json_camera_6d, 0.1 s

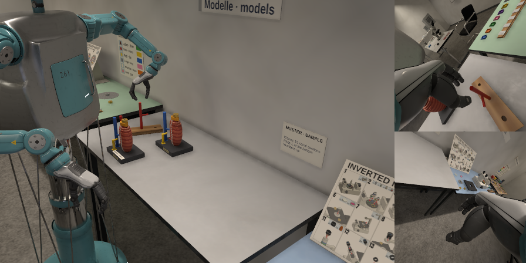R -303 206 943, 1 91 41, 97 9 -23, 65, tips 15 7 125, 21 87 126, 4 87 125. L -291 -179 1736, 0 91 41, 95 -12 27, 40, tips 15 -20 124, 21 -74 125, 4 -75 125. Base. Camera 750, 0 -91 -41
{"right": {"position": [-0.303, 0.206, 0.943], "rotation": [0.245, -0.397, 0.885, 0.970, 0.092, -0.227], "gripper": 0.065, "thumb": [0.015, 0.007, 0.125], "index": [0.021, 0.087, 0.126], "middle": [0.004, 0.087, 0.125]}, "left": {"position": [-0.291, -0.179, 1.736], "rotation": [-0.297, -0.390, 0.872, 0.955, -0.120, 0.271], "gripper": 0.040, "thumb": [0.015, -0.020, 0.124], "index": [0.021, -0.074, 0.125], "middle": [0.004, -0.075, 0.125]}, "base": [0.000, 0.000, 0.000]}

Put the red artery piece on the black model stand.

{"right": {"position": [-0.303, 0.206, 0.943], "rotation": [0.245, -0.397, 0.885, 0.970, 0.092, -0.227], "gripper": 0.065, "thumb": [0.015, 0.007, 0.125], "index": [0.021, 0.087, 0.126], "middle": [0.004, 0.087, 0.125]}, "left": {"position": [-0.298, -0.175, 1.746], "rotation": [-0.345, -0.384, 0.857, 0.939, -0.140, 0.315], "gripper": 0.040, "thumb": [0.015, -0.019, 0.124], "index": [0.021, -0.073, 0.125], "middle": [0.004, -0.075, 0.125]}, "base": [0.000, 0.000, 0.000]}
